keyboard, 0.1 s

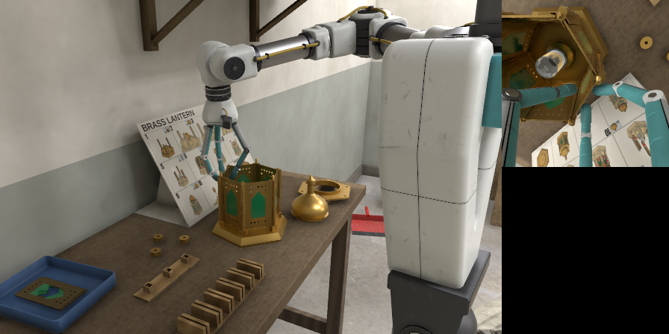R -70 366 971, 3 99 12, -97 0 24, 24, tips 0 -20 199, 15 10 199, -15 10 199. Base. Camera 511, 0 33 94, 100 1 0

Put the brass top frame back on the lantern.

> z31 thumb 0 -6 0 index 5 3 0 middle -5 3 0
